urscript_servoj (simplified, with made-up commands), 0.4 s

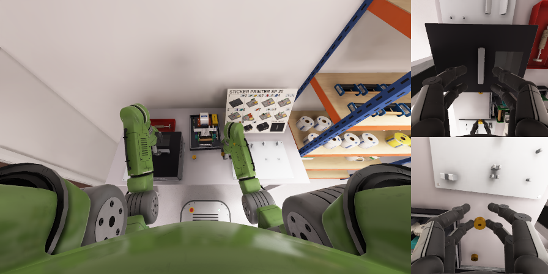R joints -12 -17 40 79 135 127 -42, 428 -126 57, 0 0 -100, -99 -15 0, 31, tips 18 -24 147, 18 23 147, -18 18 148, -18 -17 148. L joints 10 -37 79 72 118 151 -72, 409 252 187, 0 0 -100, 100 0 0, 46, tips 18 31 147, 18 -31 147, -18 -31 146, -18 31 147. Torso joints 848. Base. Head 0 60. Camera 99 0 827, 50 0 -87, 0 -100 0
right: servoj([-0.2037, -0.3036, 0.6956, 1.3864, 2.3538, 2.2186, -0.7369])
right: rq_move(192)
right: set_thumb([0.018, -0.024, 0.147])
right: set_index([0.018, 0.023, 0.147])
right: set_middle([-0.018, 0.018, 0.148])
right: set_ring([-0.018, -0.017, 0.148])
left: servoj([0.1659, -0.6489, 1.3794, 1.2587, 2.0538, 2.6285, -1.2493])
left: rq_move(162)
left: set_thumb([0.018, 0.031, 0.147])
left: set_index([0.018, -0.031, 0.147])
left: set_middle([-0.018, -0.031, 0.146])
left: set_ring([-0.018, 0.031, 0.147])
set_torso([0.848])
set_base([0.000, 0.000, 0.0000])
set_head([0.0016, 1.0478])

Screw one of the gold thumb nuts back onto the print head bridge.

right: servoj([-0.2153, -0.2843, 0.8121, 1.3111, 2.2827, 2.3320, -1.0783])
right: set_index([0.018, 0.024, 0.146])
right: set_middle([-0.018, 0.003, 0.143])
right: set_ring([-0.018, -0.003, 0.143])
left: servoj([0.1658, -0.6478, 1.3789, 1.2579, 2.0540, 2.6283, -1.2491])
left: rq_move(161)
left: set_thumb([0.018, 0.030, 0.147])
left: set_index([0.018, -0.031, 0.146])
left: set_middle([-0.018, -0.032, 0.146])
left: set_ring([-0.018, 0.032, 0.147])
set_base([0.000, 0.000, 0.0001])
